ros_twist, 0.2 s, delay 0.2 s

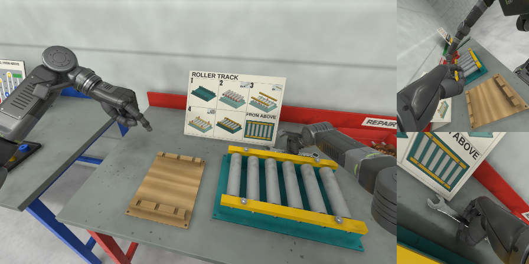R 733 -243 -3, 0 0 -100, 100 0 0, 5, tips 18 32 106, 18 60 108, 6 45 63, -10 43 57, -22 42 51. L 474 290 254, 0 -26 -97, 0 97 -26, 0, tips 32 -78 95, 28 -109 121, 5 -40 64, -10 -38 59, -22 -37 55. Base. Camera 106 19 571, 76 16 -63, 20 -98 -1

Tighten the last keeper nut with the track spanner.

right_twist: {linear: {x: 0.001, y: -0.007, z: 0.036}, angular: {x: 0.00, y: 0.00, z: 0.00}}
right_gripper: {position: 0.001}
right_thumb: {thumb_x: 0.000, thumb_y: 0.000, thumb_z: 0.000}
right_index: {index_x: 0.000, index_y: 0.000, index_z: 0.000}
right_middle: {middle_x: 0.000, middle_y: 0.000, middle_z: 0.000}
right_ring: {ring_x: 0.000, ring_y: 0.000, ring_z: 0.000}
right_little: {little_x: 0.000, little_y: 0.000, little_z: 0.000}
left_twist: {linear: {x: 0.000, y: 0.000, z: 0.000}, angular: {x: 0.00, y: 0.00, z: 0.00}}
left_gripper: {position: 0.000}
left_thumb: {thumb_x: 0.000, thumb_y: 0.000, thumb_z: 0.000}
left_index: {index_x: 0.000, index_y: 0.000, index_z: 0.000}
left_middle: {middle_x: 0.000, middle_y: 0.000, middle_z: 0.000}
left_ring: {ring_x: 0.000, ring_y: 0.000, ring_z: 0.000}
left_little: {little_x: 0.000, little_y: 0.000, little_z: 0.000}
cmd_vel: {linear: {x: 0.000, y: 0.000}, angular: {z: 0.00}}
